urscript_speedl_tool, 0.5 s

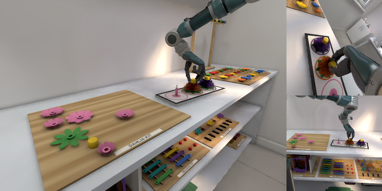R 248 182 722, 0 100 0, 99 0 -16, 19, tips 15 28 124, 24 60 125, 6 63 125, -10 42 58, -22 41 53. Base. Camera 261, -1 35 94, 100 2 0

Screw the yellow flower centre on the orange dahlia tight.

speedl(in_tool([-0.001, 0.000, 0.000, 0.00, -0.01, 0.67]), a=5)
rq_move(245)
set_thumb([0.002, 0.002, 0.000])
set_index([0.000, 0.000, 0.000])
set_middle([0.001, -0.003, -0.001])
set_ring([0.000, 0.002, -0.004])
set_little([0.000, 0.002, -0.002])
set_base([0.000, 0.000, 0.000])
